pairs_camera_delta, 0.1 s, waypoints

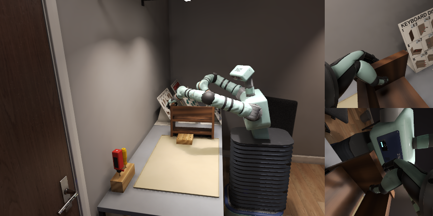R 406 4 1850, -5 99 -12, 98 3 -21, 35, tips 12 16 105, 18 63 106, 3 63 105. L 85 -3 1912, 13 74 67, 98 2 -21, 34, tips 13 -16 104, 18 -63 105, 3 -62 105. Base. Camera 821, -4 -95 -31

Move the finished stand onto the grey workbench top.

R: position x=+0 y=+5 z=+2 rotation rx=+0.4 ry=-0.3 rz=+0.1 grip=+1 thumb thumb_x=+0 thumb_y=+0 thumb_z=+0 index index_x=+0 index_y=+0 index_z=+0 | L: position x=-2 y=+5 z=+2 rotation rx=+0.1 ry=-0.5 rz=+0.0 grip=+1 thumb thumb_x=+0 thumb_y=+0 thumb_z=+0 index index_x=+0 index_y=+0 index_z=+0 middle middle_x=+0 middle_y=+0 middle_z=+0 | base forward=+0 left=+0 turn_left=+0.0
